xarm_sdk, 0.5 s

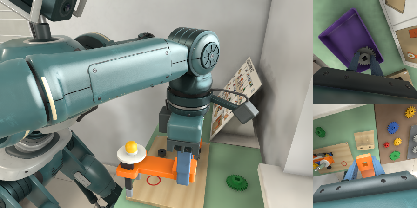R 451 -210 978, 0 0 -100, 0 -100 0, 39. L 401 383 755, 0 0 -100, 70 -72 0, 31. Base. Camera 483 -530 1253, -23 88 -42, 97 25 0
right.set_servo_cartesian([451.2, -210.3, 977.7, -179.9, -0.2, 0.2])
right.set_gripper_position(305)
left.set_servo_cartesian([401.4, 383.0, 755.0, 179.9, 0.1, 44.3])
left.set_gripper_position(238)
base.move(0.0, 0.0, 0.0)

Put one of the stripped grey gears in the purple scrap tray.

right.set_servo_cartesian([451.3, -210.5, 977.9, -179.9, -0.1, 0.2])
right.set_gripper_position(227)
left.set_servo_cartesian([401.7, 383.1, 740.0, 179.9, 0.0, 44.3])
left.set_gripper_position(354)
base.move(-0.2, 0.0, 0.0)
